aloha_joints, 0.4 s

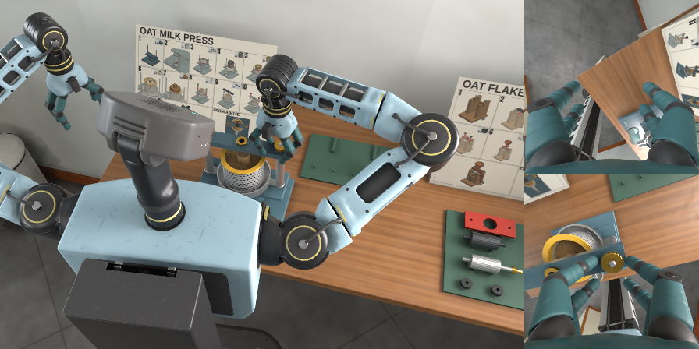R joints 128 53 -103 126 -63 91 4, 351 -156 248, 2 0 -100, -39 -92 -1, 36, tips 19 -26 131, 19 26 131, -19 25 131, -19 -26 131. L joints 110 73 -85 111 -75 111 3, 402 329 270, 0 0 -100, 79 -61 0, 84, tips 18 50 131, 19 -50 131, -19 -50 131, -19 50 131. Torso joints 691. Base. Camera -347 -228 1083, 59 9 -80, 13 -99 -2
[1.925, 1.282, -1.482, 1.939, -1.311, 1.931, 0.046, 0.75, 0.018, 0.050, 0.131, 0.019, -0.050, 0.131, -0.019, -0.050, 0.131, -0.019, 0.050, 0.131, 2.228, 0.918, -1.796, 2.201, -1.092, 1.581, 0.073, 0.32, 0.019, -0.026, 0.131, 0.019, 0.026, 0.131, -0.019, 0.025, 0.131, -0.019, -0.026, 0.131, 0.691, 0.000, 0.000, 0.000]

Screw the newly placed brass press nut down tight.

[1.924, 1.282, -1.482, 1.940, -1.312, 1.931, 0.046, 0.75, 0.018, 0.050, 0.131, 0.019, -0.050, 0.132, -0.019, -0.050, 0.131, -0.019, 0.050, 0.131, 2.120, 0.994, -1.694, 2.199, -1.129, 1.654, -1.066, 0.32, 0.019, -0.026, 0.131, 0.019, 0.026, 0.131, -0.019, 0.025, 0.131, -0.019, -0.025, 0.131, 0.691, 0.000, 0.000, 0.000]
